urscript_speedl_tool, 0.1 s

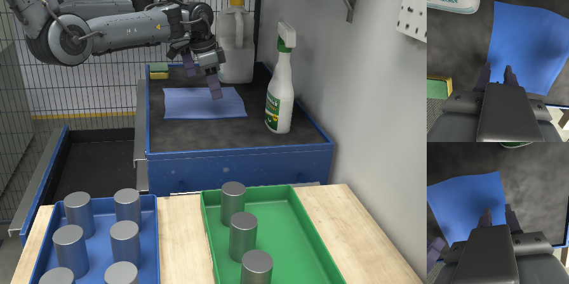R 15 395 1008, 26 97 3, 12 0 -99, 32. L -63 394 1186, 26 97 3, 12 0 -99, 32. Camera 1430, 1 48 88, 100 -2 0

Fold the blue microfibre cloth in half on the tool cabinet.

speedl(in_tool([0.099, -0.002, 0.076, 0.02, 0.05, 0.01]), a=5) # right
rq_move(168) # right
speedl(in_tool([0.164, -0.006, 0.099, 0.00, 0.00, 0.00]), a=5) # left
rq_move(169) # left
